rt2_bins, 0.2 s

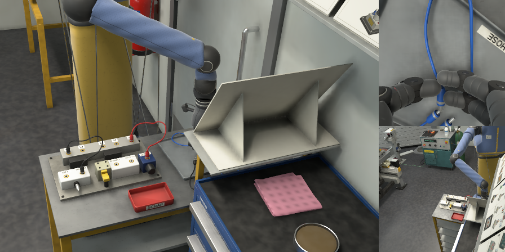R 856 -136 27, 3 2 -100, -34 94 0, 0, tips 0 -12 159, 15 3 160, -15 13 159. Base. Camera 1937 -1088 1116, -63 52 -57, 60 80 6

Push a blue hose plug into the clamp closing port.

0 128 127 135 128 128 128 255 128 129 127 128 127 127 128 128 128 128 128 128
